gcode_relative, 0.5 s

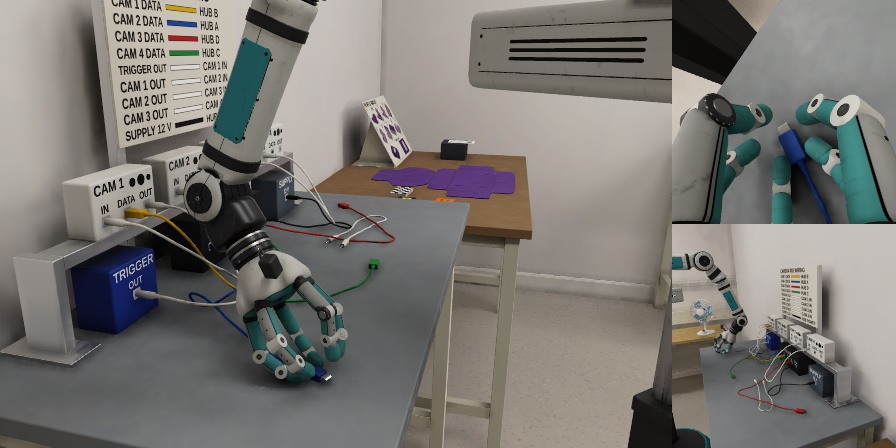R 241 366 26, -60 -28 -75, 68 32 -66, 41, tips 0 -30 146, 29 -10 146, 18 21 145, -19 21 145, -29 -9 147. Base. Camera -347 652 401, 84 -45 -29, -47 -88 0

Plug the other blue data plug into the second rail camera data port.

G91 G1 X3.8 Y2.2 Z-6.7 A0.0 B0.0 C0.0 S29.6
M100 (thumb) 0.0 9.6 0.1
M100 (index) -9.8 2.6 0.6
M100 (middle) -1.1 -1.5 0.4
M100 (ring) 1.6 -2.0 0.8
M100 (little) 9.4 3.4 0.4
